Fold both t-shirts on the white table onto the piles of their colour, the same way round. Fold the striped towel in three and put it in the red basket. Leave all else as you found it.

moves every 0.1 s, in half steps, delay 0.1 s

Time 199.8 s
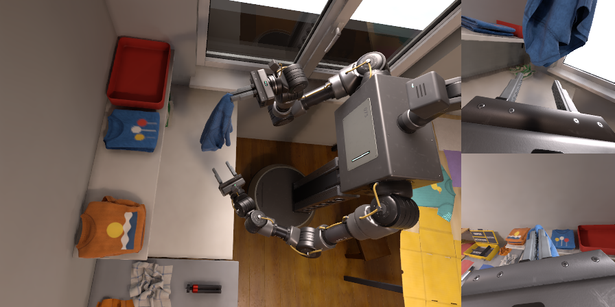C569 R523680364406518471471500596005e589746390 L526785339448506586586500552052e619769256

L481518520510482508500
L481516522512482509500
L481512522512482509500
L478508524511482507500
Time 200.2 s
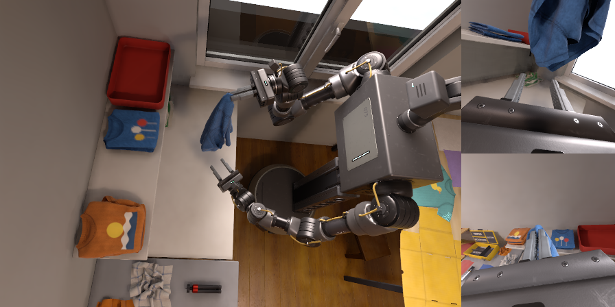C569 R523680364406518471471500596005e589746391 L522789344438495578578501562050e621772266

L477504528509482506500
L475502531506484508500
L473502537505484507500
L471502539505484507500
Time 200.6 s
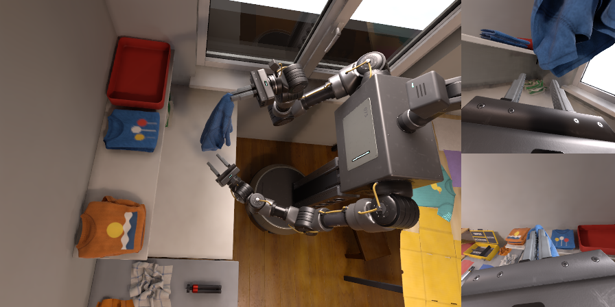C569 R523680364406518471471500596005e589746391 L517790349429486569570500572050e620772278

L473502539507484506500
L474500535507484506500
L479500530505484507500
L485498521505488505500
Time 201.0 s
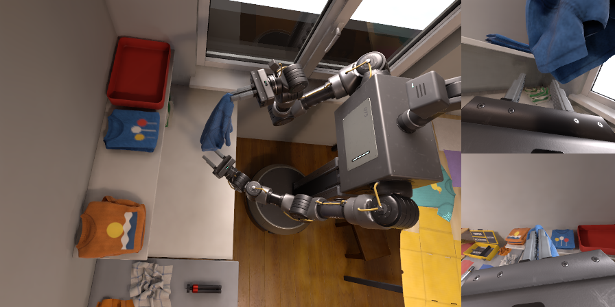C569 R523680364406518471471500596005e589746391 L511790358423479560561500579050e615769291

L493500513502494502500
L499500504500498500500
hold
hold
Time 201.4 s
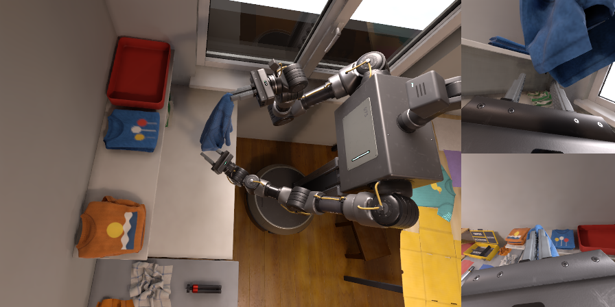C569 R523680364406518471471500596005e589746391 L509790361420476555556500583050e612767297

L500500500
hold
hold
hold
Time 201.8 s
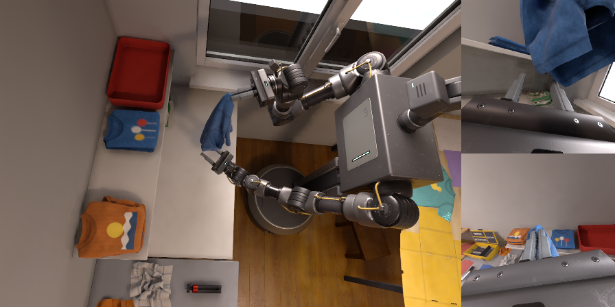C569 R523680364406518471471500596005e589746390 L509790361420476555556500583050e612767297

hold
hold
L500488500503500505494
L502478502506500510500
L501472506508500510500
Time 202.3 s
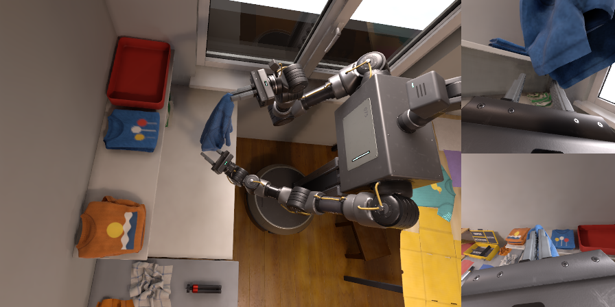C569 R523680364406518471471500596005e589746390 L509789361420473554556500583050e612767297

L501472506508500510500
L499472504506500510500
L500476502506500510500
L502486502505500507500
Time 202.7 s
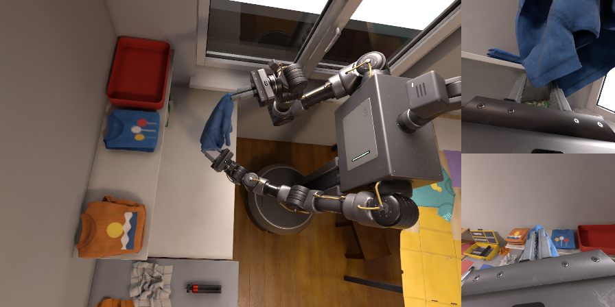C569 R523680364406518471471500596005e589746390 L509783362423465553556500583044e611766298

L502496500
hold
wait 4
L500498500500500500460
L498498498500500500460
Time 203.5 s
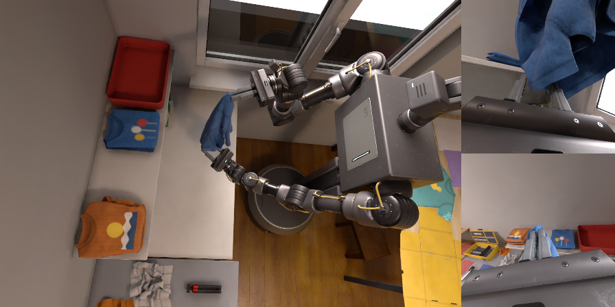C569 R523680364406518471471500596005e589746390 L509782362424462552556500583044e610765299

L499496496500500500460
L500498498500500500460
hold
L500500500
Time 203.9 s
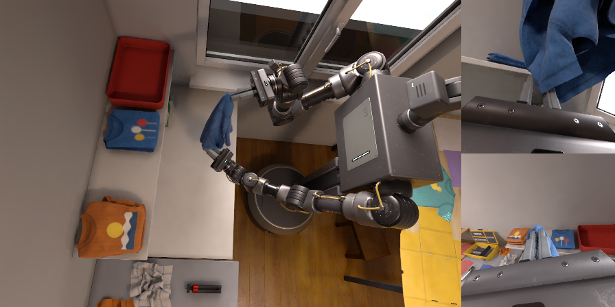C569 R523680364406518471471500596005e589746390 L509781361423462552556500583012e610765298

hold
hold
hold
hold
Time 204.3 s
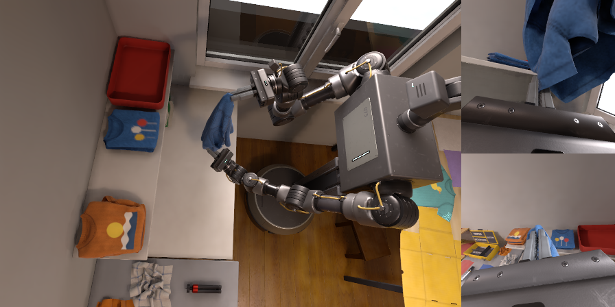C569 R523680364406518471471500596005e589746390 L508781361423462552556500583003e610765298

hold
hold
hold
hold
